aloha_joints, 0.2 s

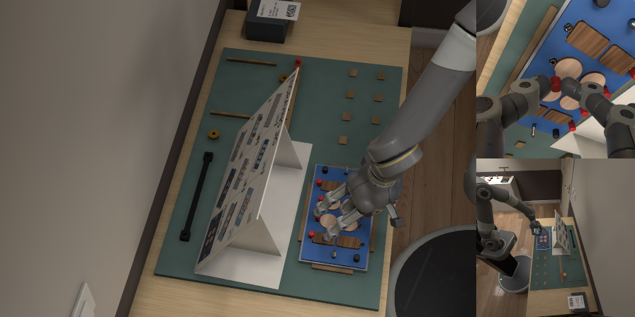R joints -32 15 23 132 -41 42 22, 338 283 88, 18 -9 -98, 68 73 6, 8, tips 0 -16 176, 30 94 177, 0 15 178, -30 95 176. Torso joints 730. Base. Camera 86 1221 1487, 32 -53 -78, -88 -47 -4
[-0.557, 0.258, 0.407, 2.307, -0.720, 0.734, 0.382, 0.05, 0.000, -0.016, 0.176, 0.030, 0.094, 0.177, 0.000, 0.015, 0.178, -0.030, 0.095, 0.176, 0.730, 0.000, 0.000, 0.000]

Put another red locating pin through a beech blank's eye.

[-0.549, 0.257, 0.409, 2.309, -0.708, 0.728, 0.372, 0.00, 0.000, -0.009, 0.173, 0.030, 0.094, 0.177, 0.000, 0.003, 0.173, -0.030, 0.095, 0.176, 0.730, 0.000, 0.000, 0.000]
